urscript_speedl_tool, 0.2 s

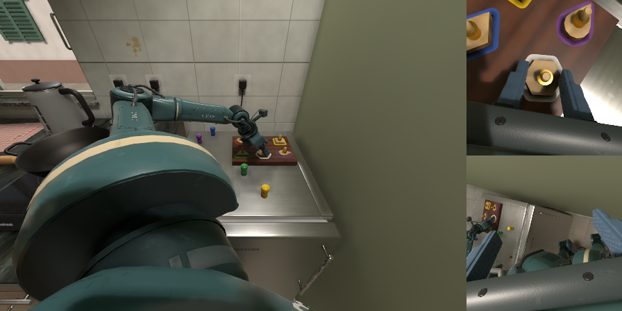R 255 -111 -213, 37 74 56, 44 40 -81, 110. L 126 419 576, 54 81 23, 38 0 -92, 38. Base. Head 60 38. Camera 469, 0 62 79, 100 0 0

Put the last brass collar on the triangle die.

speedl(in_tool([0.000, 0.000, 0.000, 0.00, 0.00, 0.00]), a=5) # right
rq_move(0) # right
speedl(in_tool([-0.008, 0.015, -0.061, -0.06, -0.01, 0.09]), a=5) # left
rq_move(168) # left
set_base([0.000, 0.000, 0.00])
set_head([0.00, 0.00])
